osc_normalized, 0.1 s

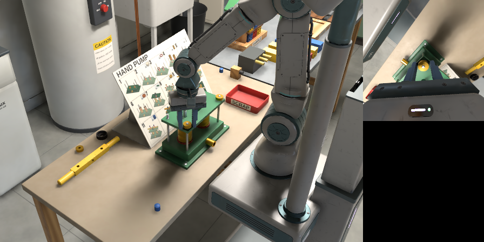R 334 114 159, -1 0 -100, 64 77 0, 34. Base. Camera -292 920 965, 49 -61 -61, -78 -63 0

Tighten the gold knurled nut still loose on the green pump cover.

[0.000, 0.000, 0.000, 0.000, 0.002, 0.328, 0.38, 0.000, 0.000, 0.000]
